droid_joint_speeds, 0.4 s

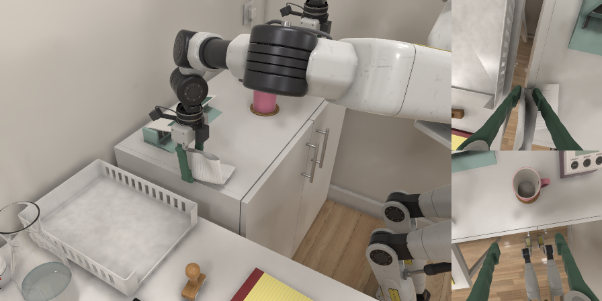R joints 163 -5 -106 91 -70 36 -173, 511 46 983, 0 0 -100, 0 -100 0, 124. L joints 147 43 -125 82 -73 16 -50, 647 446 823, 0 4 -100, 4 -100 -4, 24. Torso joints 289. Camera 170 1058 1469, 42 -68 -60, -85 -52 0

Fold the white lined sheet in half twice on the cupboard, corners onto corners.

[0.00, -0.01, 0.00, -0.01, 0.00, 0.00, 0.00, 0.00, 0.09, 0.06, 0.04, 0.00, -0.07, 0.09, -0.06, 0.45, 0.000]
